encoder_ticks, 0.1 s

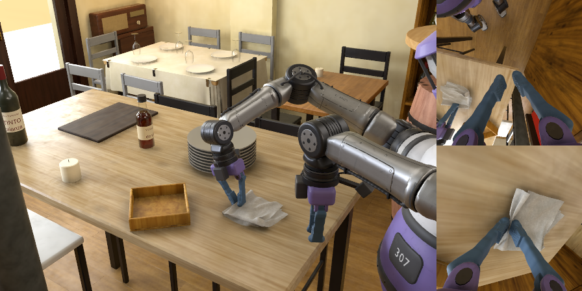R joints -61 136 52 84 131 -82 -18, 505 -289 18, -22 22 -95, -68 67 31, 2. L joints 127 21 -101 94 -56 91 -125, 428 67 163, 0 0 -100, 26 97 0, 14. Torso joints 283. Camera 738 740 711, -16 -88 -44, -98 19 -3
1359,3595,2641,3004,3536,1112,1840,2,3493,2290,897,3123,1415,3084,624,14,283

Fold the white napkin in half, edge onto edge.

1359,3593,2640,3006,3531,1117,1840,5,3493,2291,897,3123,1415,3083,624,14,283
